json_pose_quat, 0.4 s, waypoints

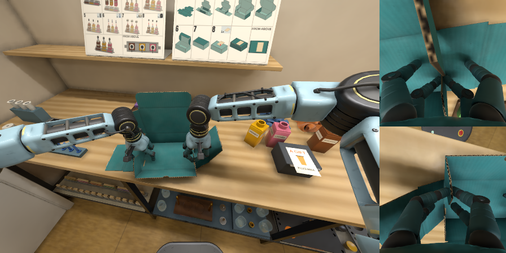R 422 -30 70, 0 1 -100, -4 100 1, 0, tips 19 6 123, 19 18 130, -19 24 131, -19 -24 131. L 466 203 19, 12 -1 -99, 12 99 1, 79, tips 19 48 132, 19 -47 131, -19 -7 130, -19 8 131. Base. Head 0 43. Camera 132 -1 498, 73 0 -68, 0 -100 0
{"right": {"position": [0.422, -0.030, 0.070], "rotation": [0.000, 0.018, -1.000, -0.003], "gripper": 0.000, "thumb": [0.019, 0.006, 0.123], "index": [0.019, 0.018, 0.130], "middle": [-0.019, 0.024, 0.131], "ring": [-0.019, -0.024, 0.131]}, "left": {"position": [0.466, 0.203, 0.019], "rotation": [0.059, 0.058, 0.997, -0.001], "gripper": 0.079, "thumb": [0.019, 0.048, 0.132], "index": [0.019, -0.047, 0.131], "middle": [-0.019, -0.007, 0.130], "ring": [-0.019, 0.008, 0.131]}, "base": [0.000, 0.000, 0.000], "head": [-0.002, 0.750]}

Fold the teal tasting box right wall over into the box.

{"right": {"position": [0.423, -0.030, 0.070], "rotation": [0.001, 0.018, -1.000, -0.001], "thumb": [0.019, 0.018, 0.111], "index": [0.019, -0.005, 0.120]}, "left": {"position": [0.467, 0.205, 0.006], "rotation": [0.062, 0.058, 0.996, -0.005], "gripper": 0.075, "thumb": [0.019, 0.046, 0.133], "index": [0.019, -0.045, 0.132], "middle": [-0.019, 0.002, 0.127], "ring": [-0.019, -0.002, 0.128]}}
